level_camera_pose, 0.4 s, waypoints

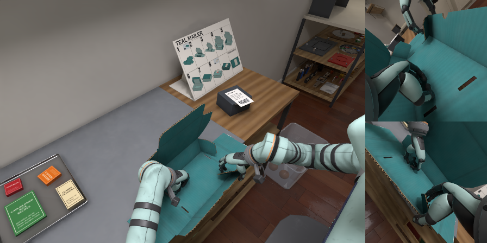R 165 670 454, 3 100 -3, -82 4 57, 49, tips 13 9 104, 18 73 105, 3 69 105. L -9 727 430, -1 100 -1, -63 -1 -78, 2, tips 15 -28 88, 15 -50 89, 6 -37 59. Base. Camera 1575, 0 68 73, 100 0 0
R541668363503600497418504557049t500500500i500500500m500500500 L498682357499600499437499422002t500500500i500500500m500500500 B500500500

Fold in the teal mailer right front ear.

R539667363502600498422503562041t500505500m500492500 L497684357500600499437499422005t500502501i499498502m500500501
